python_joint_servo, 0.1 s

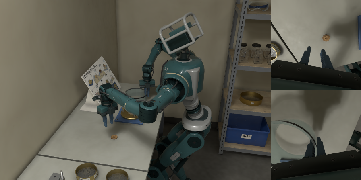R joints 104 48 -120 136 -98 70 -26, 300 -168 46, 0 1 -100, -92 -39 0, 9. L joints 118 83 -114 115 95 -92 3, 369 394 141, -1 0 -100, -48 -88 0, 31. Torso joints 343. Base. Camera -175 1576 989, 28 -85 -45, -95 -30 -1
right.servo_j([1.809, 0.840, -2.093, 2.376, -1.711, 1.214, -0.454])
right.gripper.move(0.009)
left.servo_j([2.052, 1.445, -1.984, 2.009, 1.651, -1.611, 0.056])
left.gripper.move(0.031)
torso.move(0.343)
base.move(0.000, 0.000, 0.000)

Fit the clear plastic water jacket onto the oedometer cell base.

right.gripper.move(0.000)
